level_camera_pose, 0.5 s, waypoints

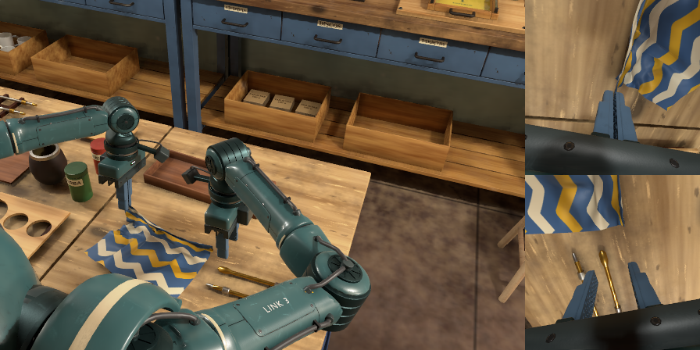R -40 745 696, 0 100 0, 32 0 95, 40. L -272 770 832, -5 99 -16, -32 -17 -93, 2. Base. Camera 816, 2 63 77, 100 -4 0
R490686424500600500532500595040 L432693458495599484468483407002 B500500500

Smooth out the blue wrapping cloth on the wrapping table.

L432684454497599488468488406000
